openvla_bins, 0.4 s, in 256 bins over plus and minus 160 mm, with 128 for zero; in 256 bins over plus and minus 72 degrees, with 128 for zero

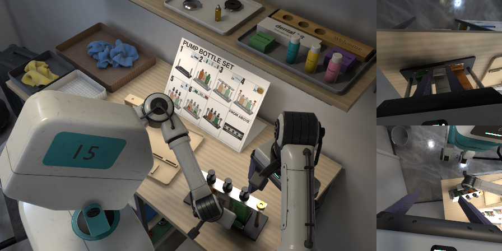R 183 181 850, 2 67 74, -54 -62 57, 128. L 101 293 1314, 19 28 94, -85 -44 30, 43. Base. Camera 1226, -1 -67 -74

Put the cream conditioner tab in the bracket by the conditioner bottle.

128 128 128 128 128 128 255 128 127 134 117 128 129 67 128 128 128
